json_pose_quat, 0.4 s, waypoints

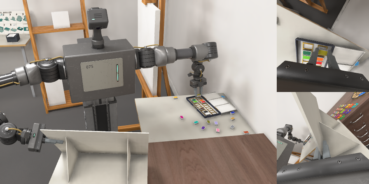R 418 -247 1065, 18 95 -27, 81 -30 -50, 3. L -67 715 839, 12 9 -99, -4 100 8, 29. Base. Camera 1306 -180 1798, -82 26 -51, 30 95 0
{"right": {"position": [0.418, -0.247, 1.065], "rotation": [0.497, -0.727, -0.322, -0.346], "gripper": 0.003}, "left": {"position": [-0.067, 0.715, 0.839], "rotation": [0.061, -0.019, 0.997, 0.042], "gripper": 0.029}, "base": [0.000, 0.000, 0.000]}

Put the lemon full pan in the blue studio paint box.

{"right": {"position": [0.418, -0.247, 1.066], "rotation": [0.502, -0.723, -0.321, -0.350], "gripper": 0.000}, "left": {"position": [-0.062, 0.715, 0.822], "rotation": [0.056, -0.019, 0.997, 0.042], "gripper": 0.024}}
